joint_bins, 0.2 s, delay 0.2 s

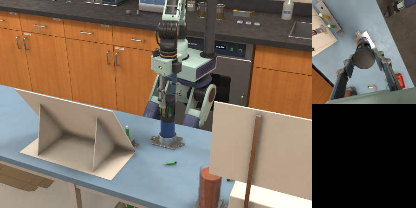R joints -39 31 -10 85 6 64 121, 493 284 997, 0 0 -100, -100 6 0, 56. Torso joints 337. Camera 1574 1042 1691, -70 -53 -48, -60 80 -1

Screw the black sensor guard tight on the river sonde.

125 128 124 128 131 128 148 85 128
